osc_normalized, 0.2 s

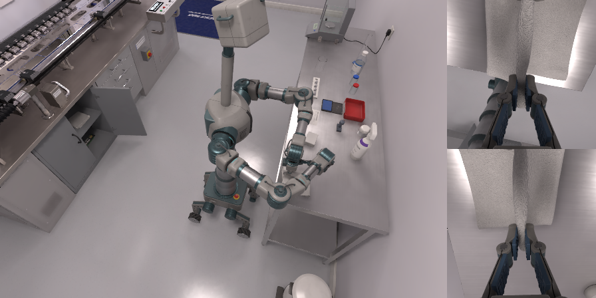R 503 -93 996, -9 8 -99, -12 99 9, 8. L 392 -105 998, 5 11 -99, 13 -99 -10, 9. Base. Camera 263 -900 2213, -17 56 -81, 95 30 0

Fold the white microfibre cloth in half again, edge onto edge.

[-0.003, -0.114, -0.138, 0.043, 0.001, 0.000, 0.90, 0.003, -0.113, -0.140, 0.030, 0.013, -0.003, 0.91, 0.000, 0.002, 0.000]
